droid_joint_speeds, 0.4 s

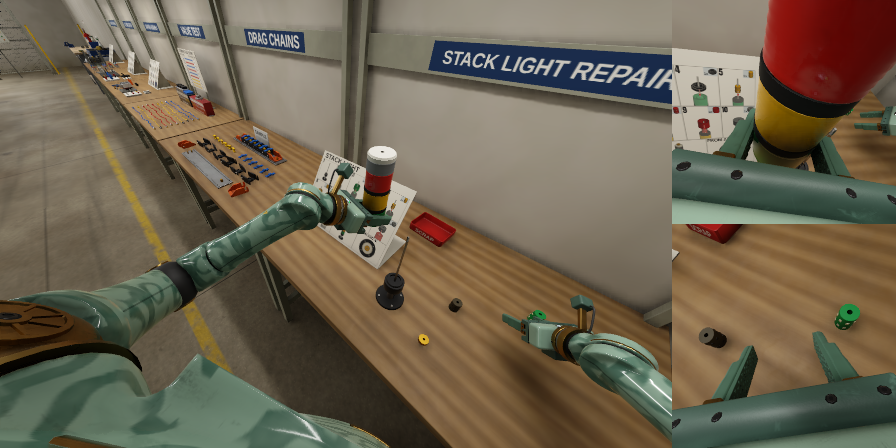R joints 27 51 -48 90 51 -41 30, 528 -312 86, 65 21 -73, 30 -95 0, 66. L joints 33 36 -35 116 56 -60 28, 530 108 311, 71 -57 -42, -62 -78 1, 55. Torso joints 505. Base. Camera 100 33 668, 67 29 -68, 40 -92 0

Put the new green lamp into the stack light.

[-0.11, 0.04, 0.20, -0.20, -0.18, 0.02, 0.30, 0.40, 0.00, 0.00, 0.00, 0.00, 0.00, 0.00, 0.00, 0.58, 0.000, 0.000, 0.000, 0.000]
